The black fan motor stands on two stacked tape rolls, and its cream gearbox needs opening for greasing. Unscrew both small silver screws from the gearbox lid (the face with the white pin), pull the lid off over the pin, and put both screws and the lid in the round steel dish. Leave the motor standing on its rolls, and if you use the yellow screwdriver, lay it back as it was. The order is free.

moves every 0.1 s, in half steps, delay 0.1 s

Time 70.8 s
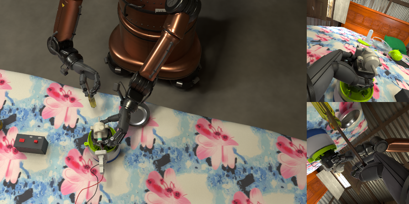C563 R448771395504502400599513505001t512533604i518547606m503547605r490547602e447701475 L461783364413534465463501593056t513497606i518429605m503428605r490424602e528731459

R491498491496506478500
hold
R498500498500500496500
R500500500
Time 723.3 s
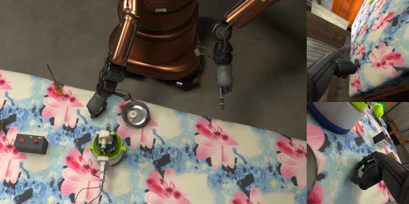C563 R450818399500600500425500434000t515531590i516545591m506536559r492534553e485732480 L564778401519596479500521598005t519440589i522380582m504466554r492468549e611708480

Rt500503499m500500497r500500498
Rm500500497r500500498
hold
hold
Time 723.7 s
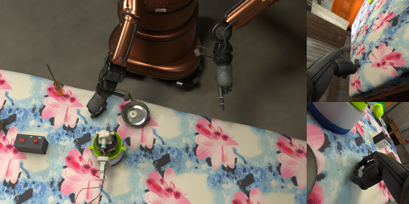C563 R450818398500600500425500434000t515532590i516545591m506537555r492534550e485732480 L564778401519596479500521598005t519440589i522380582m504466554r492468549e611708480

R500496500m500501499r500501499
R500492500
R500486500
R500482500t500501500i500498499m500500501r500501500
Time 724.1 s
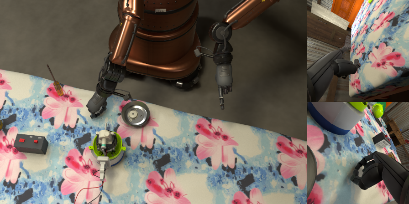C563 R450818398500600500424500434000t515532590i516545591m506537554r492535549e485731480 L564778400519596479500521598005t519440589i522380582m504466554r492468549e611708480

R502480500m500500502r500500501
R500482502
R500488500m500500502
hold
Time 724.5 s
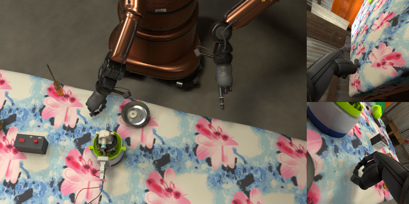C563 R450814399500600500425500434000t515531590i516545591m506537556r492535550e488728479 L564778401519596479500521598005t519440589i522380582m504466554r492468549e611708480

hold
hold
R520480498492500499500
R540464494484498497500
R549464492482498498500
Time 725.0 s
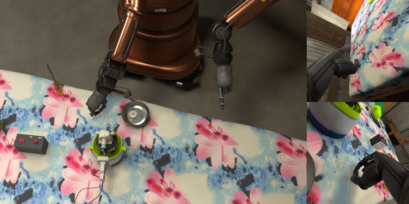C563 R452812398501600498425499434000t515531590i516545591m506537557r492535550e490726479 L564778400520596479500521598005t519440589i522380582m504466554r492468549e611708480

R552474493482498498500
R558482493482498498500
R560490493482496498500
R559496491484498497500
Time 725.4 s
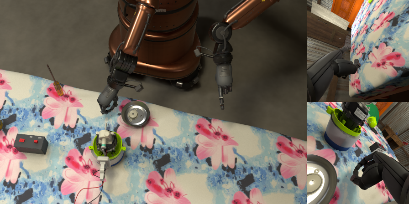C563 R464806396503599484426491434000t515531590i516545591m506537557r492535550e501721483 L564778401519596479500521598005t519440589i522380582m504466554r492468549e611708480

R557502489488498499500
R557506489490498499500
R555508489492498499500
R547512490494500499500e501520506
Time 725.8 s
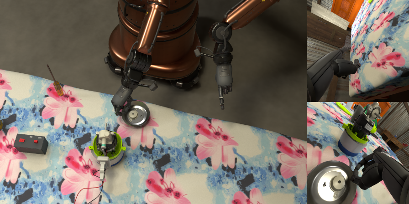C563 R477806393505596474427485433000t515531590i516545591m506537557r492535550e508726488 L564778401519596479500521598005t519440589i522380582m504466554r492468549e611708480

R539518490494500499500e490508497
R527520492e483508491
R518522494498500500500e479510490
R510520497e479510490
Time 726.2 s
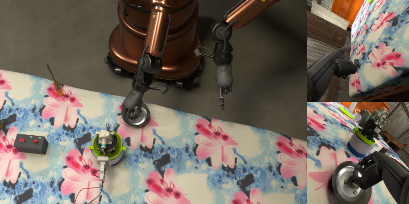C563 R486810391506595470427484434000t515531590i516545591m506537557r492535550e506730488 L564778401519596479500521598005t519440589i522380582m504466554r492468549e611708480

R504520498e477510492
R502512498e484506495
hold
hold
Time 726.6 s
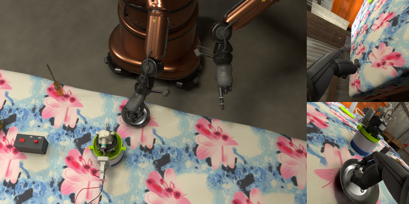C563 R488814391506595470427483434000t515531590i516545591m506537557r492535550e502732486 L564778401519596479500521598005t519440589i522380582m504466554r492468549e611708480

R500500502
R502504500
R504506500
R504506500e490502495
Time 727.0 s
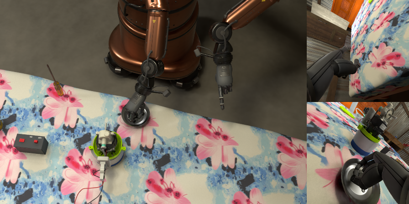C563 R488815391506595470427483434000t515531590i516545591m506537557r492535550e502732486 L564778401519596479500521598005t519440589i522380582m504466554r492468549e611708480

R502504500e491500495
R500504498e492502497
R498506500e492504497
R500498502e504500502
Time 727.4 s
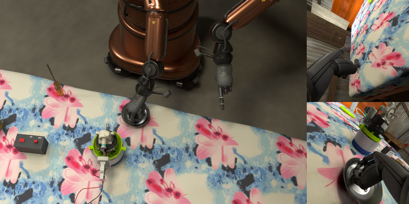C563 R488816391506595470427483434000t515531590i516545591m506537557r492535550e500733486 L564778401519596479500521598005t519440589i522380582m504466554r492468549e611708480

Re508498503
hold
R498500500
hold
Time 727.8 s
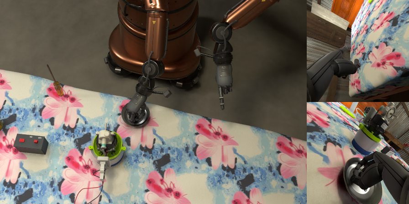C563 R489816391506595470427483434000t515531590i516545591m506537557r492535550e500733486 L564778401519596479500521598005t519440589i522380582m504466554r492468549e611708480

hold
Rt500501500r500500501
Ri500499500r500500501
Rt500499500i500501500r500500499
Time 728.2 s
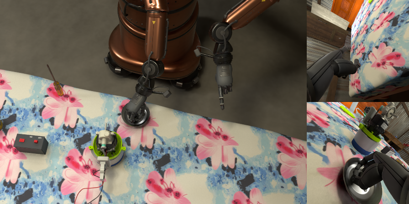C563 R488816391506595470427483434000t515531590i516545591m506537557r492535550e500733486 L564778401519596479500521598005t519440589i522380582m504466554r492468549e611708480

Rt500497500i500504500r500500499
Rt500496500
Rt500497500i499504500m500500501r500500501
Ri499503500m500499503r500499503
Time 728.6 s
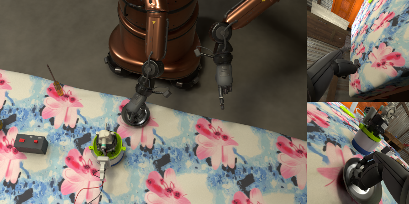C563 R488816391506595470427483434002t515528590i516549591m506537557r492535550e500733486 L564778401519596479500521598005t519440589i522380582m504466554r492468549e611708480

Rm500499504r500499504
Rm500500504r500499504
Rr500500503
hold
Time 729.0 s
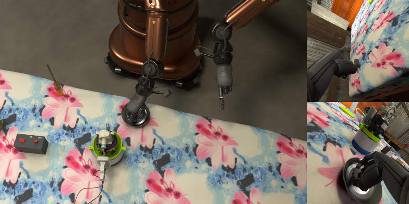C563 R488816391506595470427483434004t515527590i515551591m506537561r492533554e500733486 L564778401519596479500521598005t519440589i522380582m504466554r492468549e611708480

hold
R500498500
R500494500
R500486500
R498474500
R494462501
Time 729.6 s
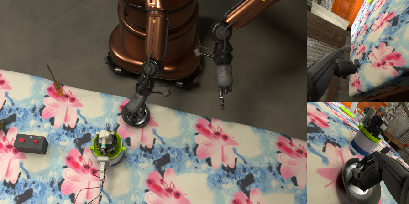C563 R488814391506595470427483434004t515527590i515551591m506537562r492534555e501731486 L564778401519596479500521598005t519440589i522380582m504466554r492468549e611708480

R484452503
R471448509
R453452514
R445464517
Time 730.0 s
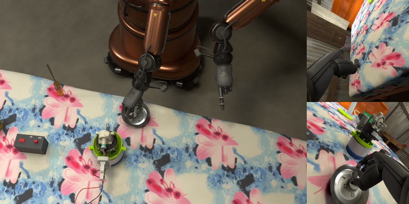C563 R485804391506595470427483434004t515527590i515551591m506537562r492534555e506721485 L564778401519596479500521598005t519440589i522380582m504466554r492468549e611708480

R465480511
R488494503
hold
hold
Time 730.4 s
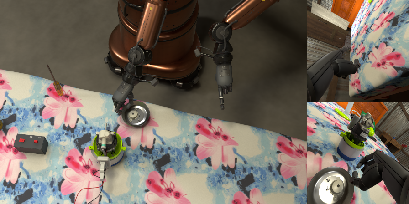C563 R477800394506595470427483434004t515527590i515551591m506537562r492534555e507714485 L564778401519596479500521598005t519440589i522380582m504466554r492468549e611708480

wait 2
Re494492497
hold
R500498498e489490493
Re490488495
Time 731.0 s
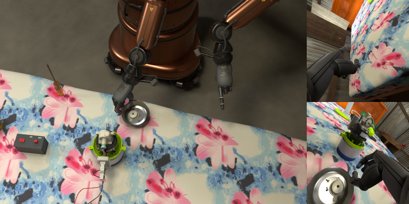C563 R477799394506595470427483434004t515527590i515551591m506537562r492534555e506713484 L564778400519596479500521598005t519440589i522380582m504466554r492468549e611708480

R500498500498500500500e489488493
R498498500e485486491
Re485486493
Re481486490
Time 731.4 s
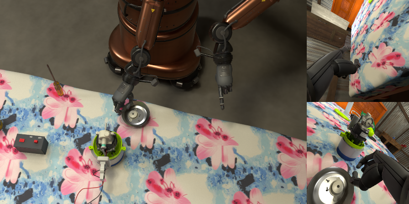C563 R477800394505595469427483434004t515527590i515551591m506537562r492534555e503711483 L564778401519596479500521598005t519440589i522380582m504466554r492468549e611708480

Re475482488
Re471478485
R498498500e463480485 Le500502500
Re456480484
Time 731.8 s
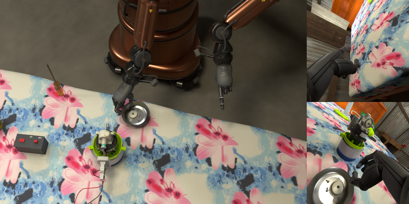C563 R477800394505595470427483434004t515527590i515551591m506537562r492534555e498707480 L564778401519596479500521598005t519440589i522380582m504466554r492468549e611708480

Re450484482
Re444486485
R500498500e455492488
Re475496494
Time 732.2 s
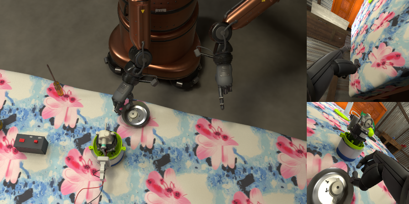C563 R477800394505595470427483434004t515527590i515551591m506537562r492534555e487704476 L564778401519596479500521598005t519440589i522380582m504466554r492468549e611708480

R500498500
hold
hold
Ri500501501
Rt500496505i499506507
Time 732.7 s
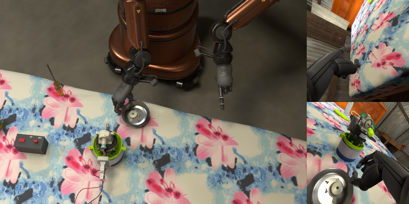C563 R477799394506595470427483434004t515527590i515551591m506537562r492534555e484703475 L564778401519596479500521598005t519440589i522380582m504466554r492468549e611708480

Rt500484512i498518513
Rt500473514i498530512
Rt499470509i499528506
Rt499477502i500520499
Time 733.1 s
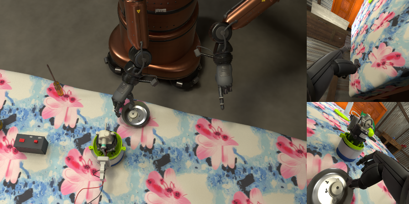C563 R477800394506595470427483434036t515508604i512576606m506537562r492534555e484703475 L564778401519596479500521598005t519440589i522380582m504466554r492468549e611708480

Rt498487498
hold
Rt499497499
R496492504503502494500t500511501i500492502
